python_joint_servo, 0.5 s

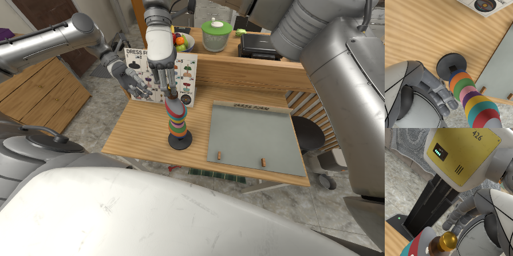R joints 106 5 -64 74 138 -108 -96, 412 188 376, -3 -5 -100, -95 -30 4, 45, tips 14 20 134, 25 81 136, 6 81 136, -11 44 71. L joints 22 88 -18 116 137 -81 99, 432 315 299, -35 -93 -10, -7 -8 99, 27, tips 14 -24 135, 25 -68 137, 7 -66 137, -11 -43 72. Torso joints 813. Base. Camera 121 26 656, 49 16 -86, 31 -95 0
right.servo_j([1.846, 0.086, -1.111, 1.296, 2.416, -1.883, -1.667])
right.gripper.move(0.045)
right.move_thumb(0.014, 0.020, 0.134)
right.move_index(0.025, 0.081, 0.136)
right.move_middle(0.006, 0.081, 0.136)
right.move_ring(-0.011, 0.044, 0.071)
left.servo_j([0.375, 1.543, -0.310, 2.031, 2.384, -1.415, 1.725])
left.gripper.move(0.027)
left.move_thumb(0.014, -0.024, 0.135)
left.move_index(0.025, -0.068, 0.137)
left.move_middle(0.007, -0.066, 0.137)
left.move_ring(-0.011, -0.043, 0.072)
torso.move(0.813)
base.move(0.000, 0.000, 0.000)

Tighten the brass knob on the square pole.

right.servo_j([2.134, -0.011, -1.410, 1.212, 2.498, -2.003, -2.457])
right.move_thumb(0.014, 0.019, 0.134)
right.move_middle(0.006, 0.082, 0.136)
right.move_ring(-0.011, 0.044, 0.072)
left.servo_j([0.383, 1.537, -0.314, 2.030, 2.381, -1.418, 1.733])
left.move_index(0.025, -0.067, 0.137)
left.move_middle(0.006, -0.066, 0.137)
